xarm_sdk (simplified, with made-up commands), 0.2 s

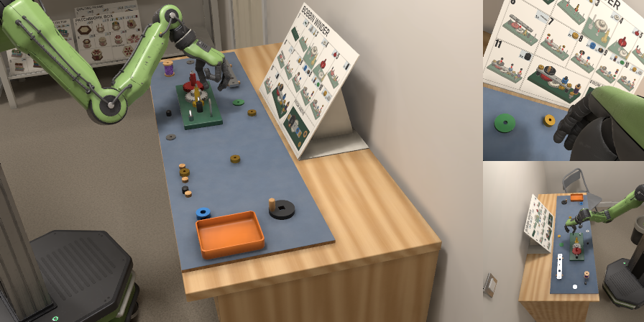R 503 -362 109, 0 0 -100, 63 -78 0, 25, tips 15 26 124, 24 66 125, 7 67 125, -10 40 64. Base. Camera -294 -1529 780, 50 67 -55, 77 -63 -6
arm.set_servo_cartesian([503.0, -361.7, 108.6, -180.0, 0.2, 39.1])
arm.set_gripper_position(224)
arm.move_thumb(14.6, 26.4, 124.0)
arm.move_index(24.1, 66.4, 125.4)
arm.move_middle(6.6, 66.9, 125.1)
arm.move_ring(-10.0, 39.9, 63.8)
base.move(0.0, 0.0, 0.0)

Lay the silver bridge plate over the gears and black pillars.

arm.set_servo_cartesian([537.7, -398.4, 119.4, -180.0, 0.2, 35.1])
arm.set_gripper_position(228)
arm.move_thumb(14.6, 26.2, 123.9)
arm.move_index(24.1, 66.3, 125.4)
arm.move_middle(6.7, 66.9, 125.1)
arm.move_ring(-10.0, 40.1, 65.4)
